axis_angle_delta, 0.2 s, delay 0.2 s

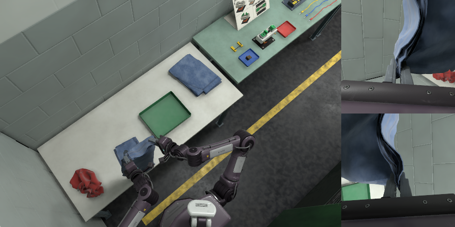R 519 -77 729, 81 31 -50, 52 1 86, 7. L 524 86 727, 85 -8 -52, -52 0 -85, 7. Base. Camera 141 118 2206, 27 -23 -93, -63 -78 1

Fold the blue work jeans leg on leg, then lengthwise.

right position: 0.4 0.1 6.1; rotation: -0.08 -1.00 0.02 3.2; gripper: 0.5
left position: 0.4 0.1 5.8; rotation: -0.07 -1.00 0.01 3.0; gripper: 0.5
base: 0.0 0.0 0.0
